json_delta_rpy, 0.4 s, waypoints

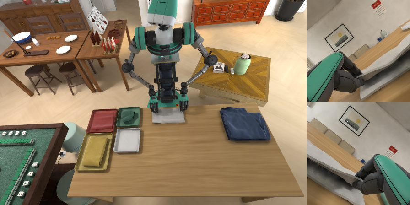R 547 -97 38, 66 9 -74, 74 10 67, 0, tips 15 37 125, 20 51 126, 4 49 127, -12 47 122, -28 49 110. L 539 111 36, 66 -10 -74, -74 11 -67, 0, tips 14 -38 125, 18 -54 126, 4 -51 126, -12 -47 122, -28 -49 109. Base. Camera 1278 -22 1108, -61 -8 -79, 0 100 -9

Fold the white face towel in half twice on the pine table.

{"right": {"position": {"x": -4.0, "y": 0.0, "z": -4.0}, "rotation": {"roll": 0.0, "pitch": 0.1, "yaw": 0.0}, "thumb": {"thumb_x": 2.7, "thumb_y": 24.8, "thumb_z": -9.9}, "index": {"index_x": -0.1, "index_y": -12.1, "index_z": -4.5}, "middle": {"middle_x": 0.5, "middle_y": -7.5, "middle_z": -4.1}, "ring": {"ring_x": 0.1, "ring_y": 0.7, "ring_z": -0.2}, "little": {"little_x": 0.0, "little_y": 0.7, "little_z": 0.0}}, "left": {"position": {"x": -4.0, "y": 0.0, "z": -2.0}, "thumb": {"thumb_x": 4.0, "thumb_y": -22.8, "thumb_z": -9.4}, "index": {"index_x": 1.3, "index_y": 16.8, "index_z": -6.3}, "middle": {"middle_x": 0.5, "middle_y": 6.8, "middle_z": -3.6}, "ring": {"ring_x": 0.0, "ring_y": -0.2, "ring_z": 0.0}, "little": {"little_x": 0.6, "little_y": -0.4, "little_z": -0.2}}, "base": {"forward": -0.1, "left": 0.5, "turn_left": 0.0}}
